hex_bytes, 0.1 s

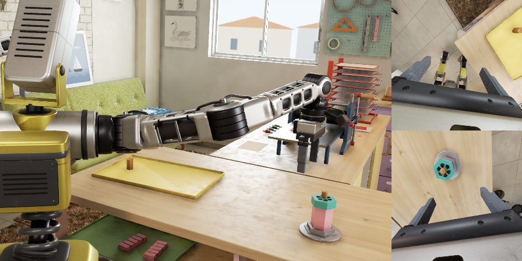R 317 361 1108, 0 100 1, -51 1 -86, 100. L -488 273 1390, 0 100 0, 98 0 19, 110. Base. Camera 569, 1 25 97, 100 -4 0

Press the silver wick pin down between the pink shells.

77E84E7CC7F17F980005E800800800800800800000800800800
